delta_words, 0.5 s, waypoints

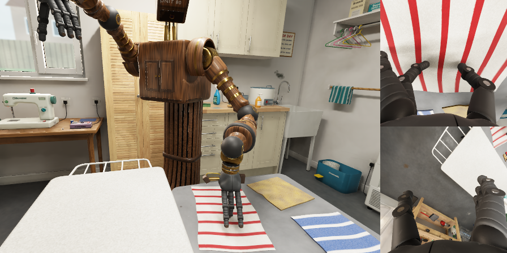R -404 -114 628, 0 100 0, 88 0 -47, 126, tips 0 -75 145, 23 74 147, 0 74 147, -23 74 147. L 149 457 622, 0 100 1, -2 -1 100, 58, tips 0 39 145, 23 -103 129, 0 -37 147, -23 -103 129. Camera 1220, 1 24 97, 100 -3 0

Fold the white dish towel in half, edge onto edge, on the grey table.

R right 0 L down 8 open 1t500500499i500499499m500500499r500499499
